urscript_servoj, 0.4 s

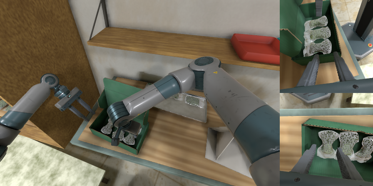R joints 83 3 -109 117 -114 86 -38, 436 52 926, 21 -8 -98, 41 91 1, 58. L joints 34 46 -29 94 95 -100 -82, 522 281 952, -25 -59 -76, -92 40 -1, 40. Torso joints 815. Base. Head 0 46. Camera 137 3 1541, 69 0 -72, 0 -100 0
servoj([1.4515, 0.0597, -1.8983, 2.0412, -1.9872, 1.5004, -0.6586]) # right
rq_move(140) # right
servoj([0.5951, 0.8025, -0.5019, 1.6327, 1.6664, -1.7524, -1.4276]) # left
rq_move(175) # left
set_torso([0.815])
set_base([0.000, 0.000, 0.0000])
set_head([-0.0015, 0.8017])

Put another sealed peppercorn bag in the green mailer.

servoj([1.4809, 0.1980, -1.8085, 2.2625, -1.9081, 1.5094, -0.4261]) # right
rq_move(134) # right
servoj([0.5997, 0.8033, -0.5010, 1.6382, 1.6695, -1.7560, -1.4190]) # left
set_torso([0.811])
set_base([0.000, 0.000, 0.0003])
